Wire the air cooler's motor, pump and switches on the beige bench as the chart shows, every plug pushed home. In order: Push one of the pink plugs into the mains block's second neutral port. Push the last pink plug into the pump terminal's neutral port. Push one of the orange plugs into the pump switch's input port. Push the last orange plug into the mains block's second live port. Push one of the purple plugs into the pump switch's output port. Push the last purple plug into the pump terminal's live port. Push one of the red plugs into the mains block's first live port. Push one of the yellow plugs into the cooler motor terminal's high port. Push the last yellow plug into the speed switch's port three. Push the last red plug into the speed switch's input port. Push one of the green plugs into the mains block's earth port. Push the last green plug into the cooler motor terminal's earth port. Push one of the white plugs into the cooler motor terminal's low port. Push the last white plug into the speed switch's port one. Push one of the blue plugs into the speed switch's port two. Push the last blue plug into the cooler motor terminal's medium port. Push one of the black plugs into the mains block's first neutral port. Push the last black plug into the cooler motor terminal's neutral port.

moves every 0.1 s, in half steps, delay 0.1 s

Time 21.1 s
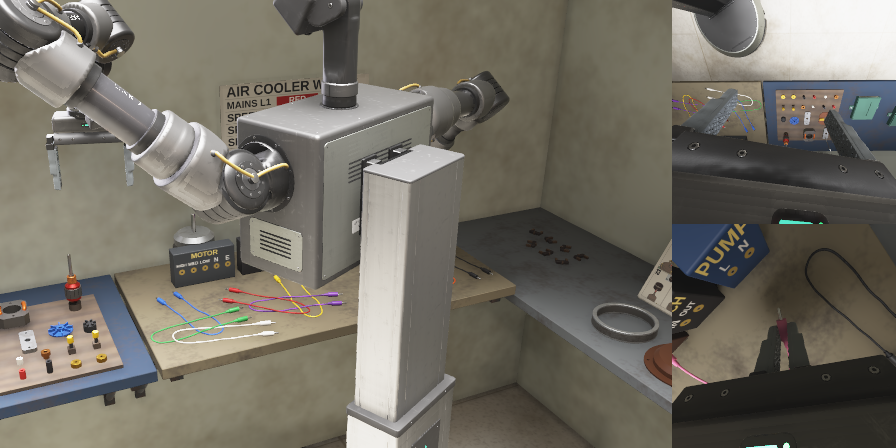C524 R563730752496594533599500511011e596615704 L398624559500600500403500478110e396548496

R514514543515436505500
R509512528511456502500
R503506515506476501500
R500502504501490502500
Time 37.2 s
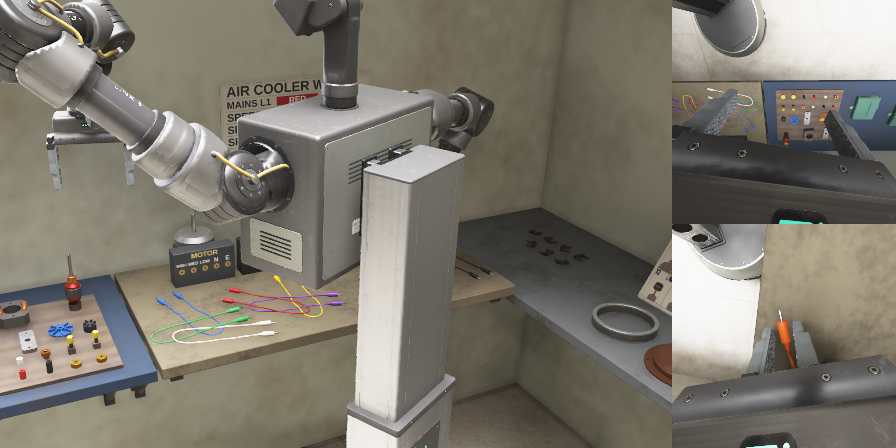C524 R549747680487598484423500564011e587625709 L398624559500600500403500478110e396548496

hold
hold
R500498500500500500496
R500492500
R498478501
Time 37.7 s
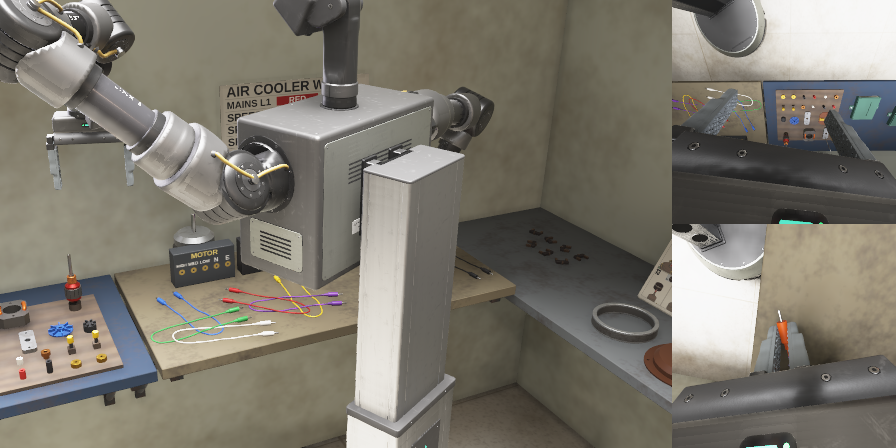C524 R548747680487598484423500564011e588625708 L398624559500600500403500478110e396548496

R496452505500504500500
R493432514500510500500
R480428535499526503500
R465438556496548505500
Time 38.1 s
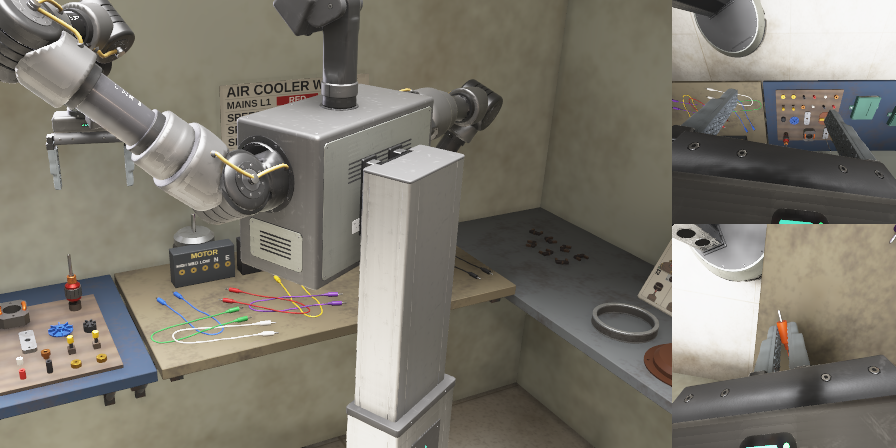C524 R547736683486598485427500568011e595617705 L398624559500600500403500478110e396548496

R451464572494572506500
R442488583495588508500
R437498586497596509500
R436496589499600510500
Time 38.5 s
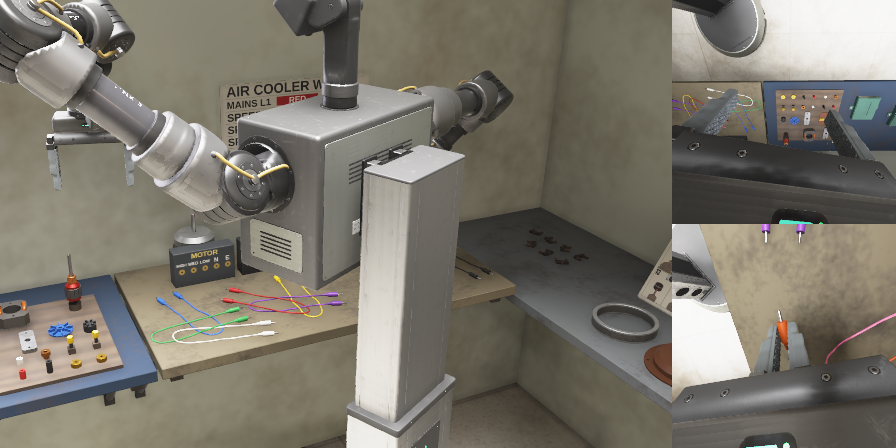C524 R537729698475596492472500596011e595615705 L398624559500600500403500478110e396548496

R438496588502602511500
R440498587505600511500
R441506589507600510500
R441512589507600510500e433530536
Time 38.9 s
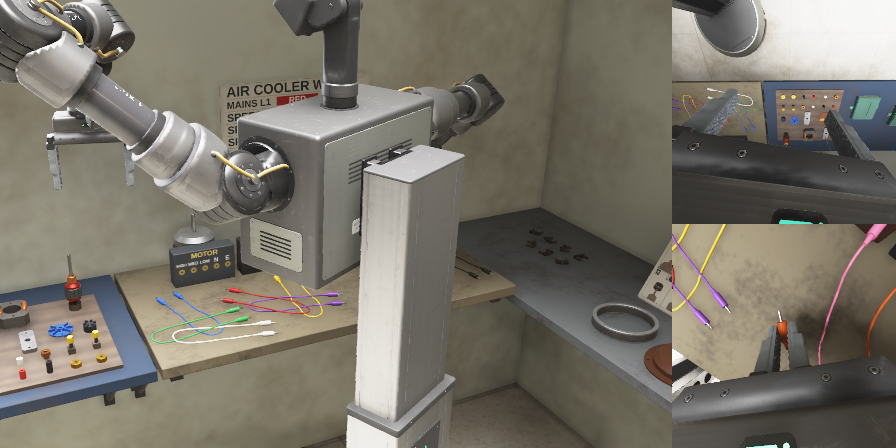C524 R525729713469594511533500594011e591618707 L398624559500600500402500478110e396548496

R446514578507590507500
R454512565508574505500
R472512542506550501500
R485508521504528500500
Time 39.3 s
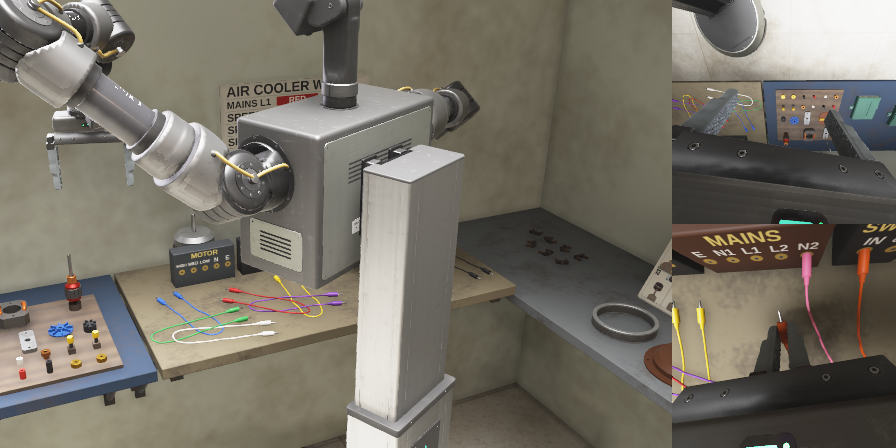C524 R513732731479592534586501552011e574625715 L398624559500600500403500478110e396548496

R495504508503512501500
hold
hold
hold
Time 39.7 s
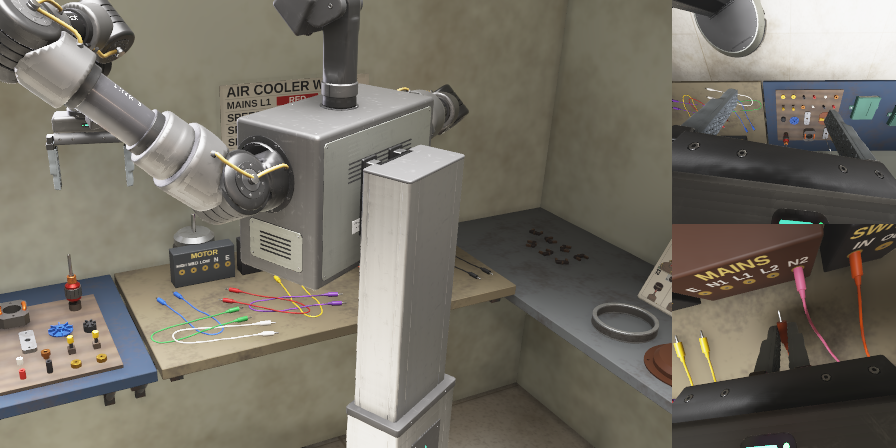C524 R512733732482591537590500544011e572626715 L398624559500600500402500478110e396548496

hold
R498504504493500497500
R495510510488500493500
R490514518482500490500
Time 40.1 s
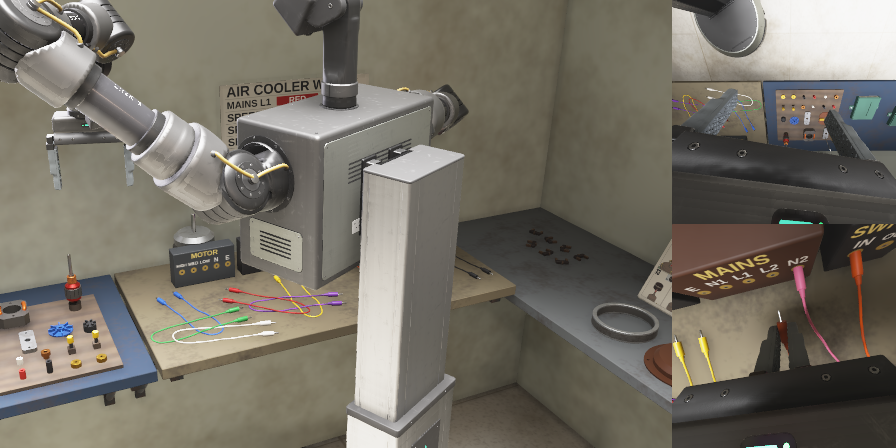C524 R511733733483592534590500544011e570626716 L398624559500600500403500478110e396548496

R487516525479500490500
R487512528480500491500
R487508525486500493500
R488504522491500494500
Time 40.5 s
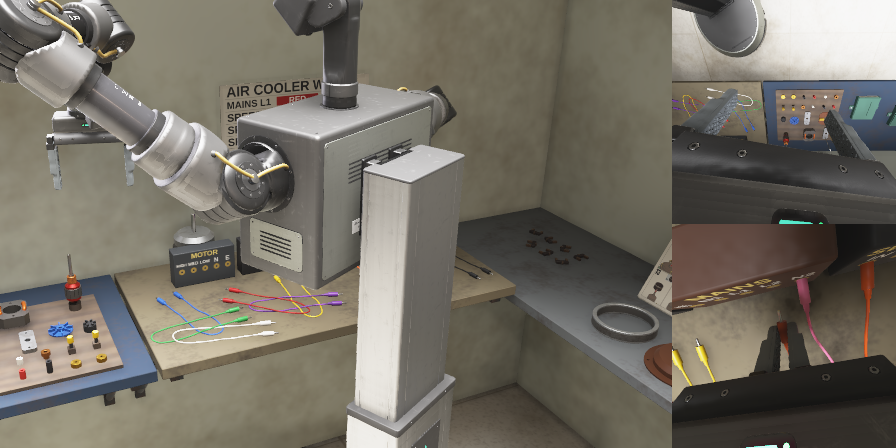C524 R509737738489597521590500544011e563628718 L398624559500600500403500478110e396548496

R490502521
R492500517
R494500516
R494500516
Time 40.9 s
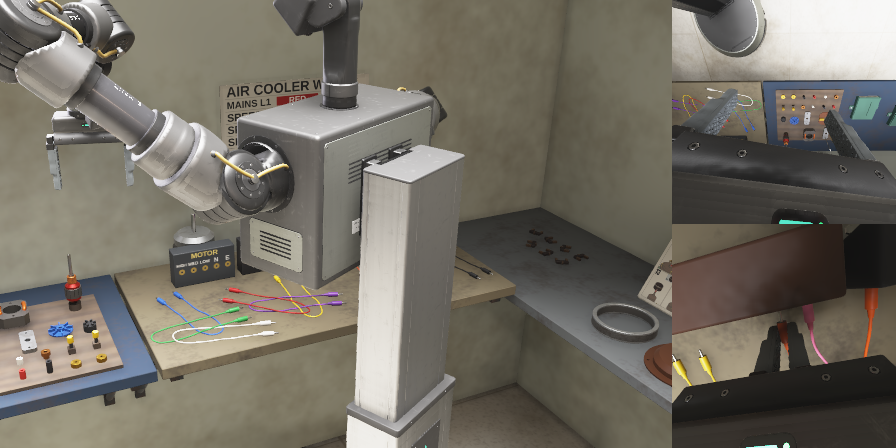C524 R507737742491598519590499544011e559628719 L398624559500600500402500478110e396548496

R491500515
R491498520
R490496521
R490498521
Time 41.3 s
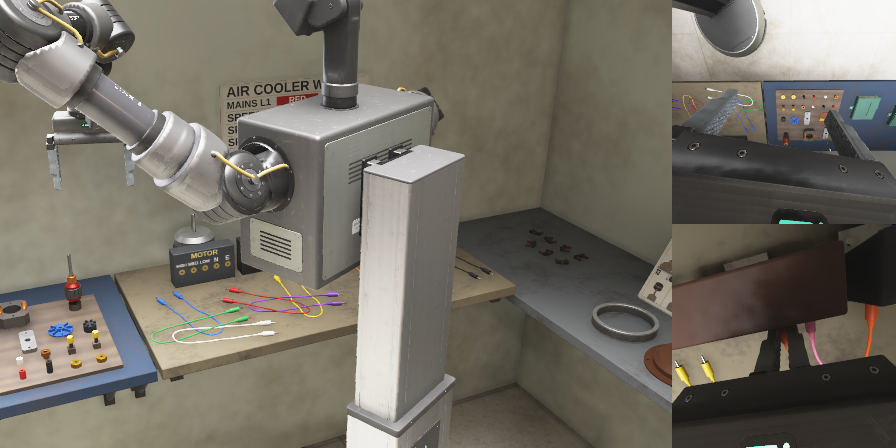C524 R506737744492598518589499545011e557629719 L398624559500600500402500478110e396548496

R489498524
R490498521
R494498516
R497498507
